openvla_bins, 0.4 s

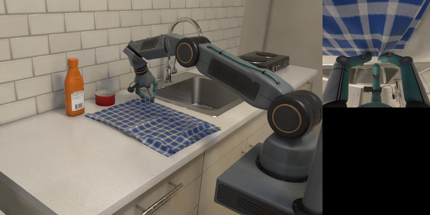R -49 -46 1468, 24 74 63, -35 -54 76, 20, tips 0 -21 142, 15 9 141, -14 8 141. Camera 1412, 5 -93 -36

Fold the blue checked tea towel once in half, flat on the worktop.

129 130 125 128 128 128 28 128 128 130 131 129 131 126 129 131
